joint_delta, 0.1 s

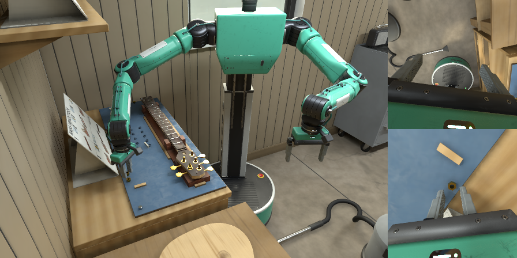R joints 52 59 -65 69 75 -75 -60, 612 -558 62, 1 0 -100, 92 -39 1, 29. L joints 68 21 -66 72 66 -98 45, 702 130 197, 0 0 -100, 0 -100 0, 110. Torso joints 792. Base. Camera 1524 -257 833, -85 -1 -52, 0 100 -2

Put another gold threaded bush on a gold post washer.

R488485500477496515513500 B500500500
